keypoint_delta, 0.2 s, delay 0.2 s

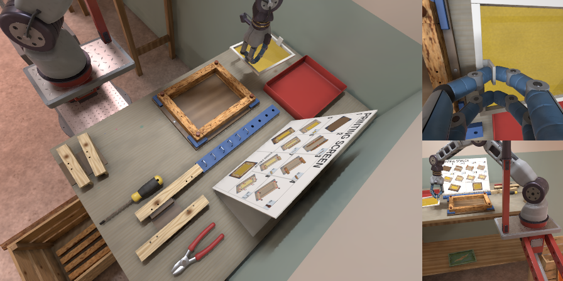R 219 578 646, 10 99 9, 77 -14 63, 0, tips 19 -6 145, 18 7 146, -18 6 145, -18 -3 145. Base. Camera 1505, 9 90 43, 100 -10 0

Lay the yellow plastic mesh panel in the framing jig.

R497500496499501499505499504t500529481i500456463m500458466r500542464 B500500500
